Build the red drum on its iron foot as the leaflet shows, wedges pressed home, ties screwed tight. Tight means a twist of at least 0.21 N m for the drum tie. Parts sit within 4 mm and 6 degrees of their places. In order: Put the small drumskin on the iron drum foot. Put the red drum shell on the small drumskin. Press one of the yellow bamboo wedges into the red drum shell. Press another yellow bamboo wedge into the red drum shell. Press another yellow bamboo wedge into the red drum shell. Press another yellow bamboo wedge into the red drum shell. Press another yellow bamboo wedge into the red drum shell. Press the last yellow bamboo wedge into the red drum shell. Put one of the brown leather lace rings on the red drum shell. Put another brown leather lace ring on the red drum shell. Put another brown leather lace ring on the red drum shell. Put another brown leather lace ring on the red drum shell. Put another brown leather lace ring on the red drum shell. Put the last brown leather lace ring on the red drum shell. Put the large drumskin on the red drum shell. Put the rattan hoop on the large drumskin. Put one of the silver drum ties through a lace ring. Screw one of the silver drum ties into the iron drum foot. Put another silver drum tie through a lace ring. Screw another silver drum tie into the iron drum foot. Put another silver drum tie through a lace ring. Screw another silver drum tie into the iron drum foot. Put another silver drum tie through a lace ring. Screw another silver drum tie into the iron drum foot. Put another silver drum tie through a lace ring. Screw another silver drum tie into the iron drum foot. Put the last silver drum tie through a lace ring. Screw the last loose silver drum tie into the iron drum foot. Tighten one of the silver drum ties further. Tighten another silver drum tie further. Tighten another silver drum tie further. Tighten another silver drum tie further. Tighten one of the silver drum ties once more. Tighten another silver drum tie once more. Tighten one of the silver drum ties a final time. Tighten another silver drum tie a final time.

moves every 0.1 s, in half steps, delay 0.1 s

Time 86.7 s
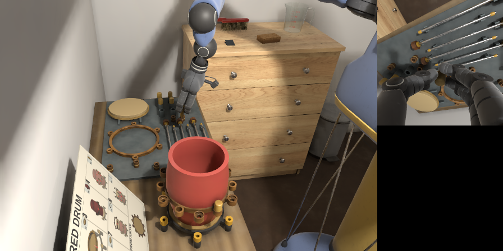C535 R504656498478597513475507403005t500485675i515506674m485519679e539534585

R562472410499478498500i500497499e446448429
R559472409500480500500e444458425
R555474406500480500500t500510496i500501500m500483493e443472419
R555478405501478497500e442480417
R549480403501478497500t500508497i500502501m500484494e443482410
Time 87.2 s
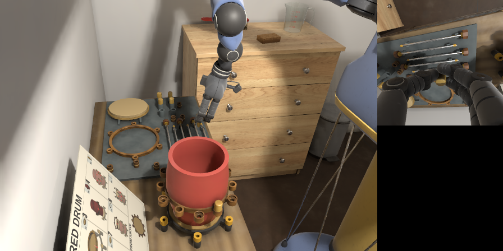C535 R519650474476597508495507400004t500486675i515504673m485519679e522523562

R546480400499480498500m500483494e446482404
R545484398499480498500t500506498i500503502m500484494e450484398
R540484399499480498500t500505499i500504502m500486495e456486392
R537484398500478500500t500503499i500504502m500487495e460488390
R537484398500478500500t500501499i500505501m500489496e466488389
